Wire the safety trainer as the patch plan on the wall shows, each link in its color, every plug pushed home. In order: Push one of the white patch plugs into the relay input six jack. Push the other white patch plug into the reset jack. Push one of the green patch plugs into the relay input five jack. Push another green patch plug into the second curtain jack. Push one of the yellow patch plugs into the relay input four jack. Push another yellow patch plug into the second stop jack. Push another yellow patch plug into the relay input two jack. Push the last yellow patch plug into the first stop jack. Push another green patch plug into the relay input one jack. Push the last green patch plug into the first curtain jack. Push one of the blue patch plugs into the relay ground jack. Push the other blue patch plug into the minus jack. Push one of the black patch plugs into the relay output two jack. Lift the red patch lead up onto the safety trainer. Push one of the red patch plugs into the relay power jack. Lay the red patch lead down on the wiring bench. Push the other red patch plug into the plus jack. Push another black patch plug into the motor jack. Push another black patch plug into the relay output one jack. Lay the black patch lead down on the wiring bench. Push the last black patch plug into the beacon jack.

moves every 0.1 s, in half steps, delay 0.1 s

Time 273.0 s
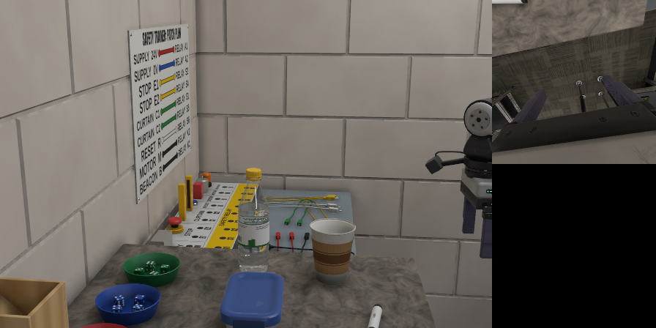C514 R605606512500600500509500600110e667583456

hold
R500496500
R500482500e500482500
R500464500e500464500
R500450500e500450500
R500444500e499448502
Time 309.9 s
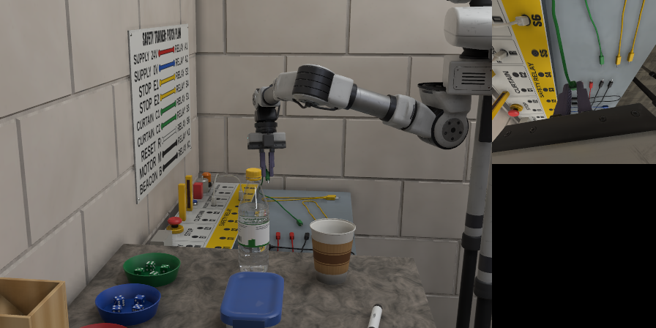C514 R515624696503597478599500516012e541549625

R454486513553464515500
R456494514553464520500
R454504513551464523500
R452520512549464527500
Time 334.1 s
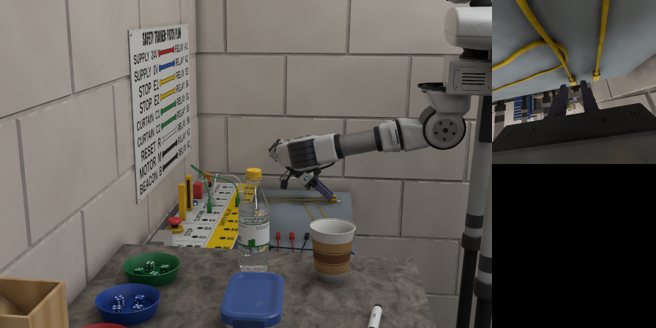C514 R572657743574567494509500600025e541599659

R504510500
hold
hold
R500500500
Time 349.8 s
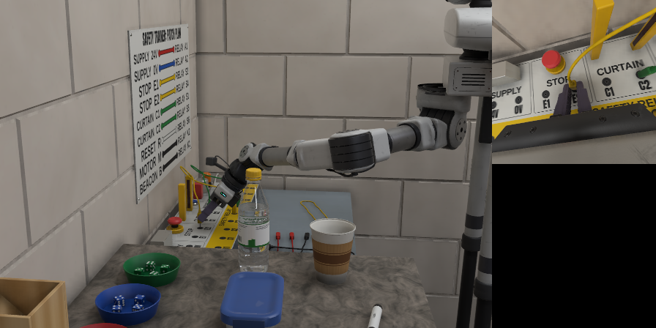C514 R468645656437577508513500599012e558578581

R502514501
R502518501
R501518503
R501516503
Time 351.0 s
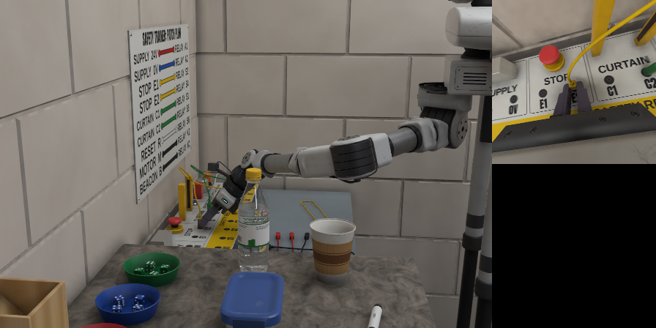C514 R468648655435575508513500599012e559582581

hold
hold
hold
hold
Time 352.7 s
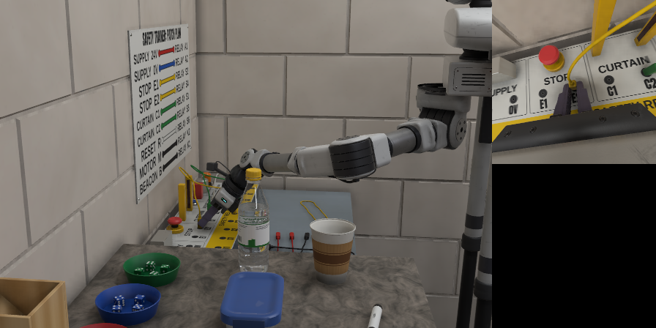C514 R468648655436576509513500599019e559582580

hold
hold
R507492499
R518482501499500497500
R535462503498504495500
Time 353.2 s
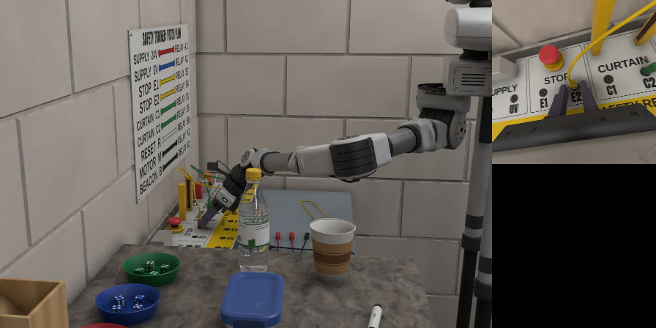C514 R469647655436577508513500599025e559582580

R552446508498510487500
R575430521494522474500e512420491
R593420538489536458500
R603428550482546445500
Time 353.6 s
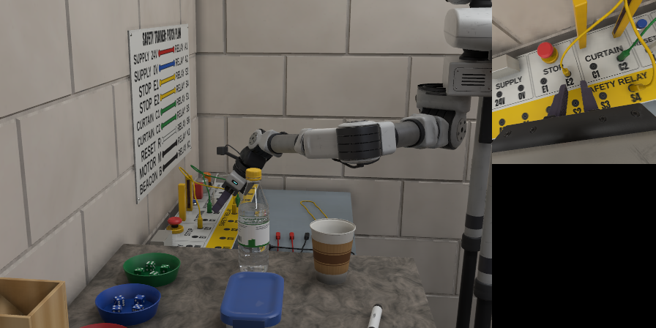C514 R481636658447584512523501597025e561572577

R607448559476552439500
R608470561471554441500
R608482561466554442500
R608492557459552446500e437474607
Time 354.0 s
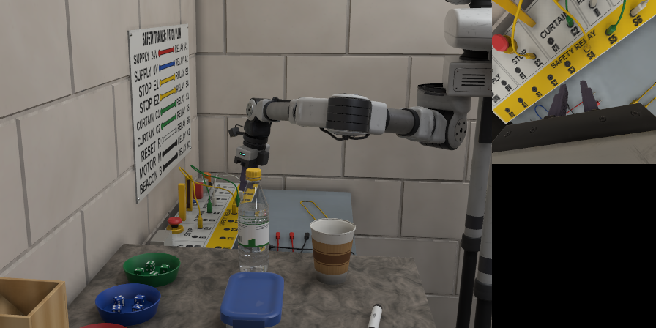C514 R502626669488599507556501583025e556559586

R606500556453554449500e436480620
R605510558450554454500e438490637
R605518562447554459500e443504654
R605532562444550465500e456504667
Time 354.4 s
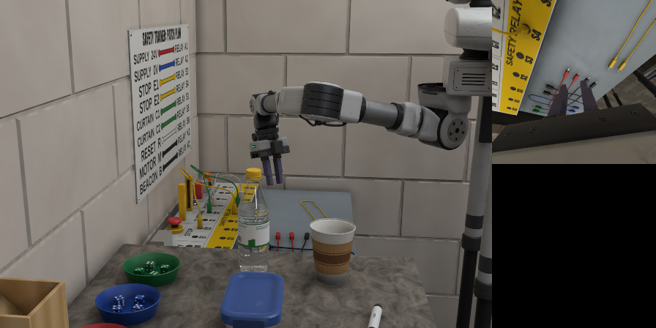C514 R523627680517595473582501557025e544555608

R603544561445548472500e472500683
R595558555448544478500e491500682
R587568545455538487500e503520668
R569572533465530492500e513528639
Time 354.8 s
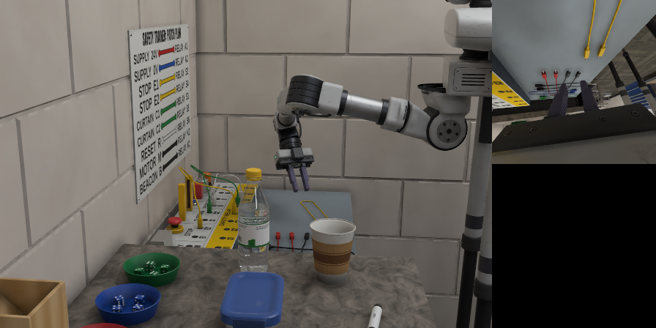C514 R543637692518573435596500526025e538556644

R548568520475522495500e512540603
R527556508486512497500e508534559
R514544499e501532523
R502526496
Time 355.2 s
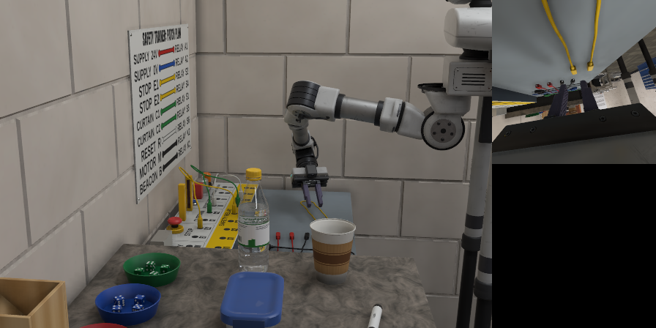C514 R552649695510561422599500513025e540563666

R499510497500500500500
hold
hold
hold
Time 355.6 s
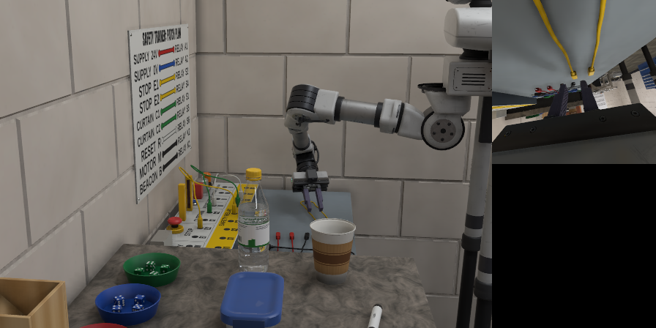C514 R553651695510561421599500513025e540565666

R503508486
R506516473
R508524465e493502480
R507526467e494504483
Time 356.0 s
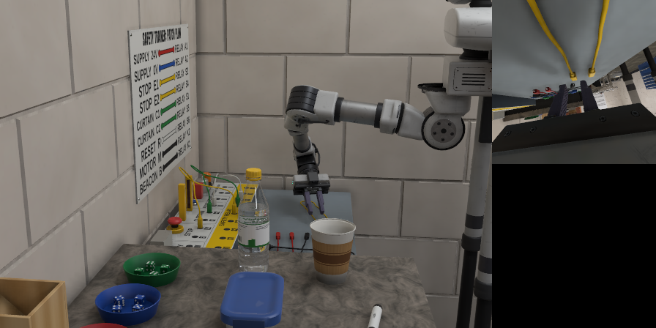C514 R553654692510561422599500513025e540566665

R506524473e495508488
R503524481e497510489
R500516488
hold
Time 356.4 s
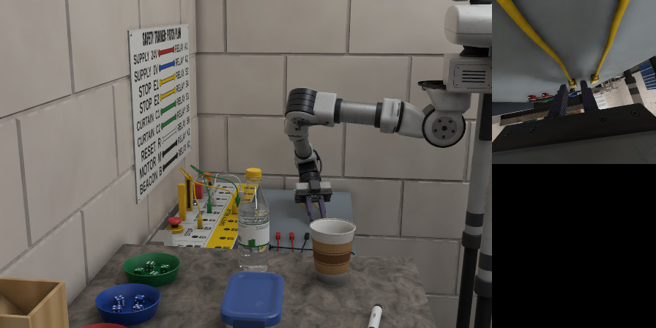C514 R554658687510561422599500513025e539567662

R501502498
R500502500
hold
hold
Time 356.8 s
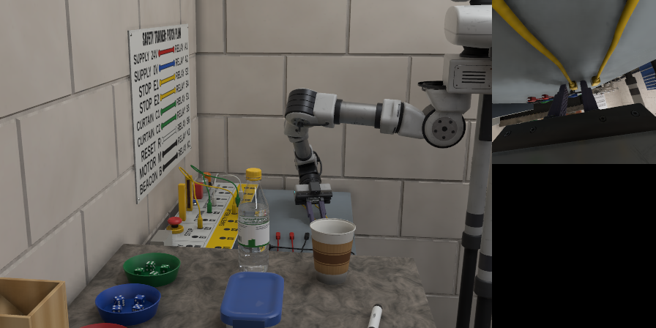C514 R554659686510561422599500513025e539568662

hold
R500500500500502500475
hold
hold
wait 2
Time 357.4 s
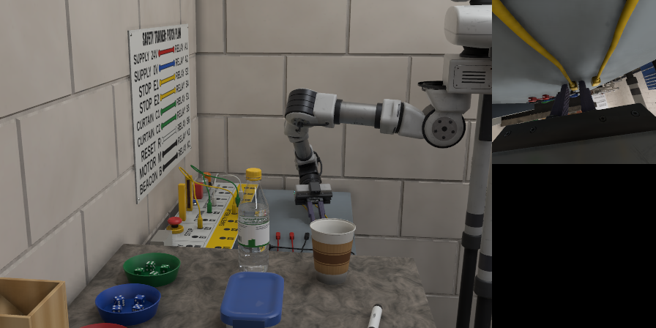C514 R554659686510561421599500512012e539568662

hold
R500490500
R500476500
R495456497504496500500
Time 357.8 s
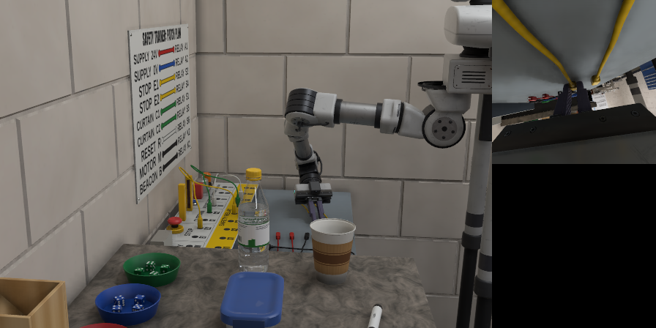C514 R554658686510561422599500512012e539567662

R484438491511492501500e498444453
R462426477525484505500e500422413
R438424464541474509500e508410365
R419432456552468513500e516432329
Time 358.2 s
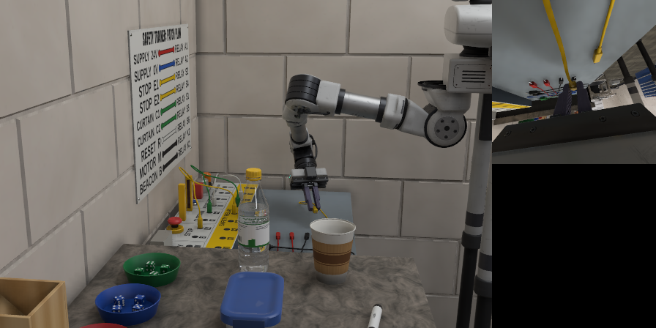C514 R549646683514571430598500520012e538557652

R411444454557464517500e528464317
R412456456555464521500e536498321
R412466456555462525500e548516330
R413472455553462529500e560516346
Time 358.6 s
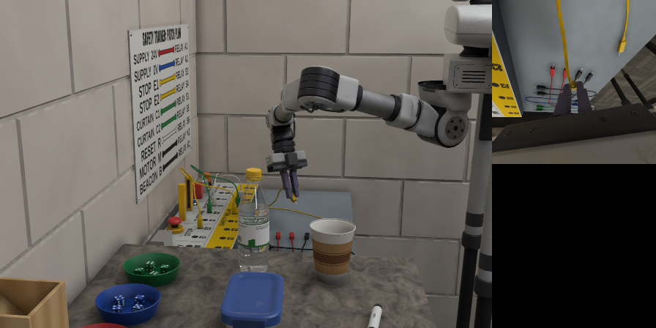C514 R532635675516593467590500543012e543548617

R411472454551462535500
R412476456548464538500
R413482459547464539500
R413488459545464543500e574526406
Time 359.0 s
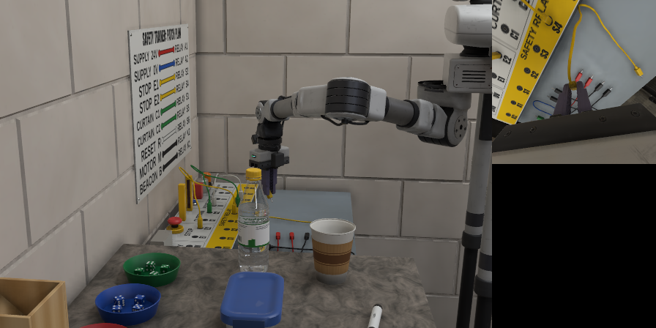C514 R514629666497600503576500566012e556551589

R410494455543462546500e571530420
R407508453538462548500e558546436
R404528454533464548500e545568447
R421548466524472539500e525578466
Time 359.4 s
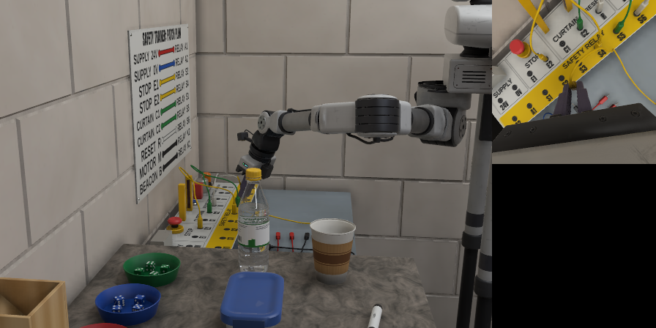C514 R495629656462589525556500583012e570558572

R452566480516484525500e512578482
R479566493507492513500e500562496
R495554497e497544501
R500532500e497522501
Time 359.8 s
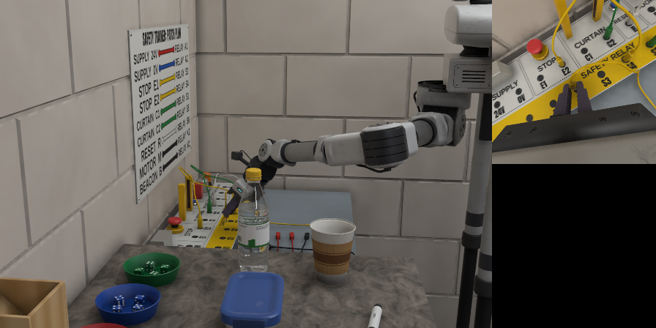C514 R486641653446579529546499589012e573572567

Re500510500
hold
hold
hold
R502502501
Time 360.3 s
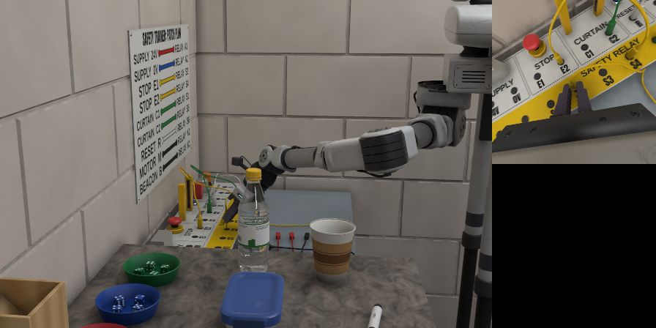C514 R486643652446579528546500589012e573575567

R503502504
R503504504
R501508503
R500512500
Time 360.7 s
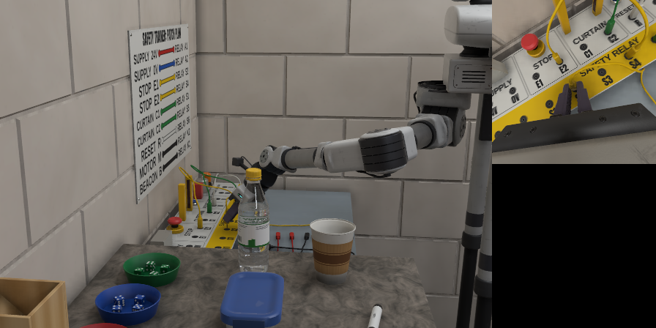C514 R487644653446579528546500589012e573575567

R499512502
R499512502
R501514503
R501516503
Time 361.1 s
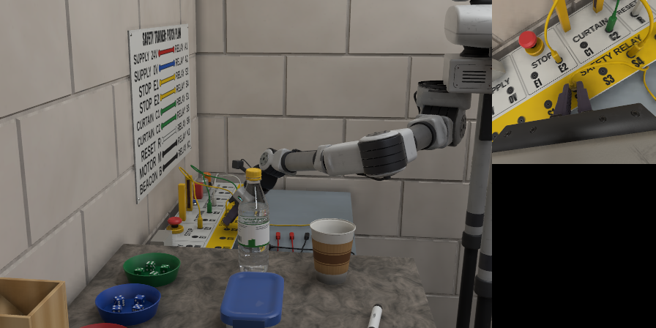C514 R486646653446579528546500589012e573577568

R501516503
R501518503
R501520503
R501522503
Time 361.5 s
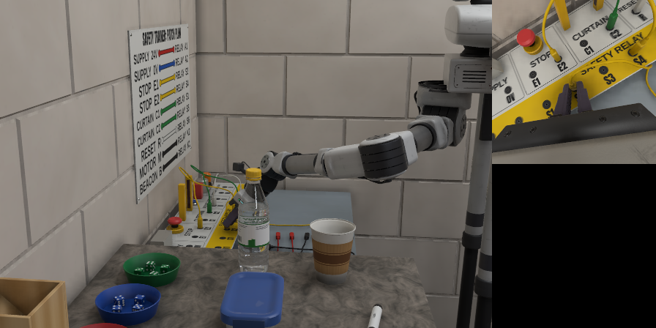C514 R486648653445579528546500589012e573579568

R501520503
R501526503
R501532503
R497504501500500500500
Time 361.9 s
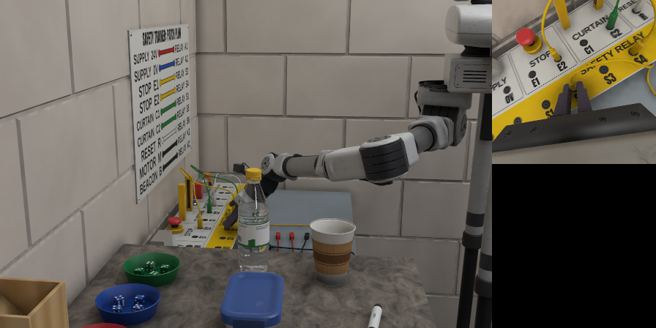C514 R487648653444578529546500589012e573580567

R499504502499500497500
hold
hold
hold
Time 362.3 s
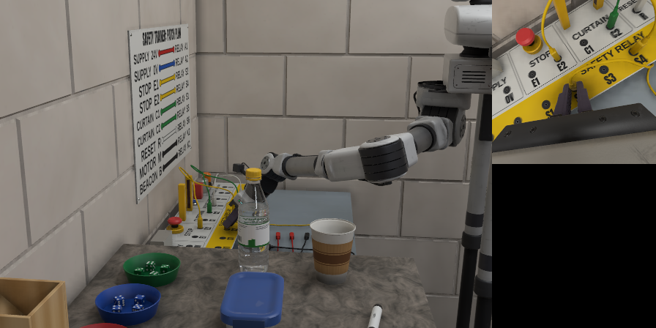C514 R486648653445578528546500589012e573580567

hold
R500502500
hold
hold
hold
R500500500
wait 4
R500500500500500500514
R500500500500500500513
hold
hold
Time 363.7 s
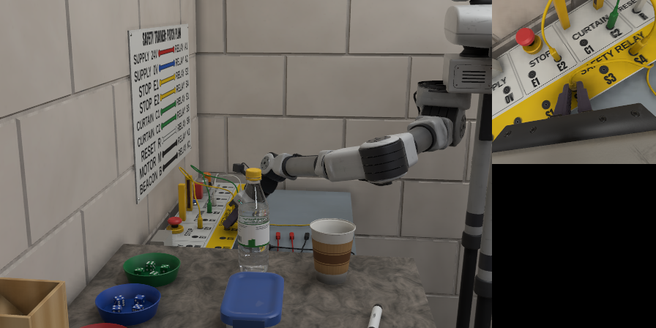C514 R486648653445578529546500589012e573580567

hold
hold
R505494498
R515484494499500497500
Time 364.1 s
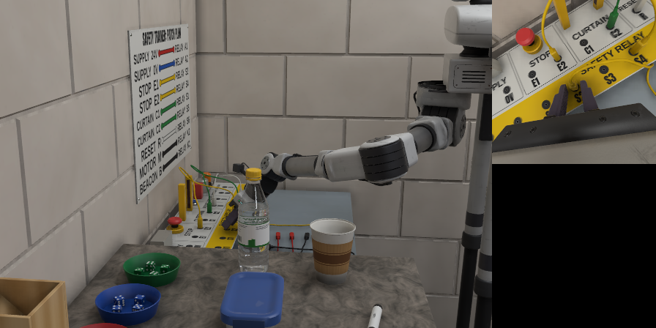C514 R486648653445578529546500589025e573580567

R530468491497498494500
R548452496493494487500
R567446514489488471500e481426517
R587448541480478450500e442404552
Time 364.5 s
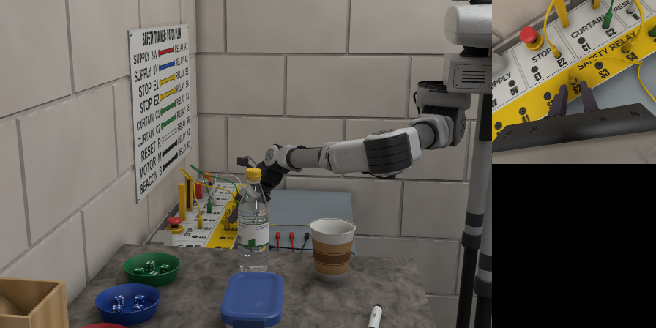C514 R492642652448581526544500590025e575574566

R602460560475472434500e416412582
R609476567474468427500e411442595
R610492565479466422500e417482593
R608500566484466421500e426506589
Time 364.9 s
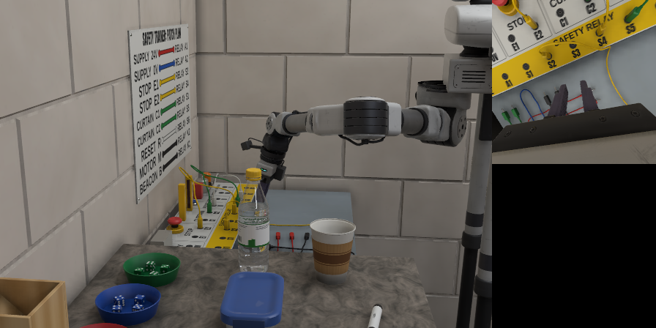C514 R511634661481598506528499596025e562559579

R609510567490468419500
R611518568492468418500
R612530566498468421500
R609546564502470426500e473596537
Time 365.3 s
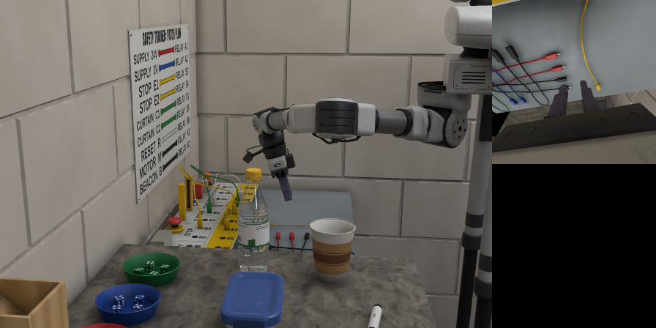C514 R533635674535594499504499600025e550564594

R594556554504474438500e486596526
R570558543503482456500e494584519
R546552525503490474500e501560507
R526540512
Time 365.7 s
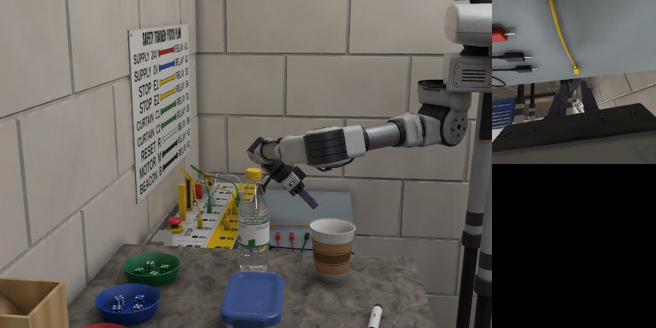C514 R552646685570571510486500599025e546582599

R512524502502498496500
R504512500
hold
hold
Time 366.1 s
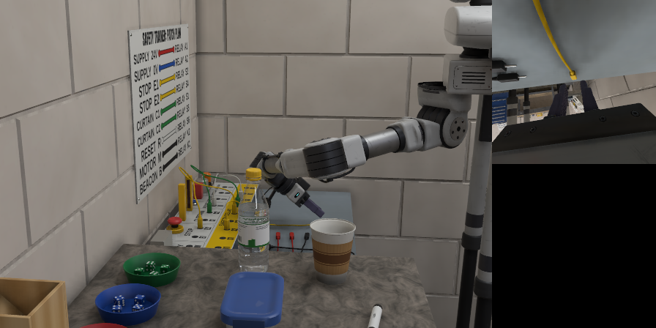C514 R556651687574566512484500599025e546588600

R500500500
R503500499
R512508502
R523516504
R529524505
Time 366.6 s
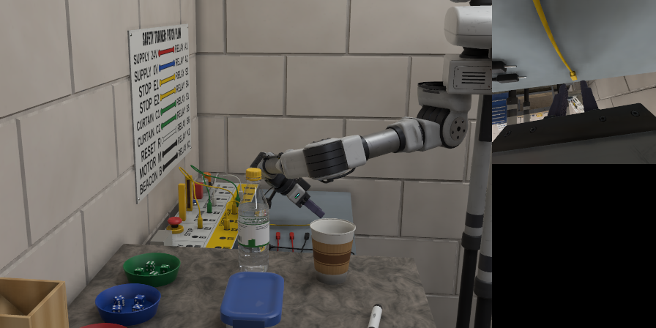C514 R556652687574567512484500599025e546588600

R529526505
R526526503
R520522502
R511514501
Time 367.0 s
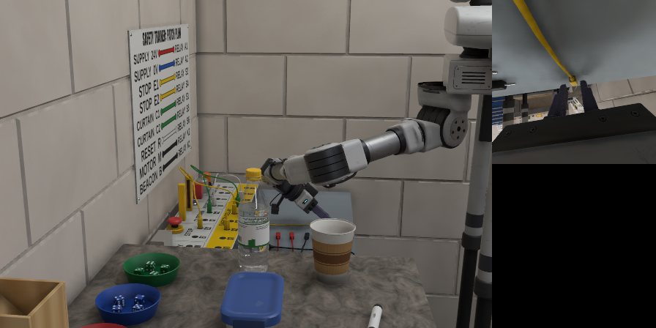C514 R562657688574567512484500599025e547591599

R504510500
hold
hold
hold
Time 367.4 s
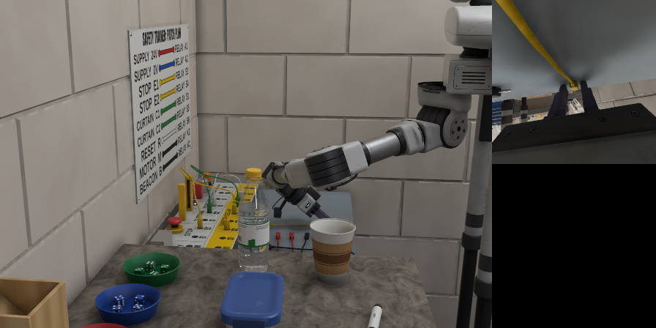C514 R564659688574567512484500599025e548593599

R500500500499500502475
hold
hold
hold
hold
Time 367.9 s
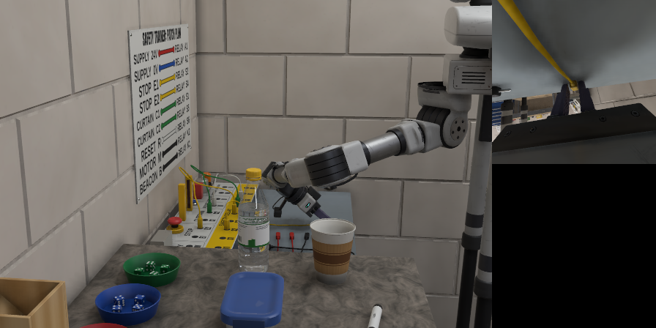C514 R564659688573567512484500599013e547592599

hold
R500492500
R500476500
R495456497501500503500e499470493
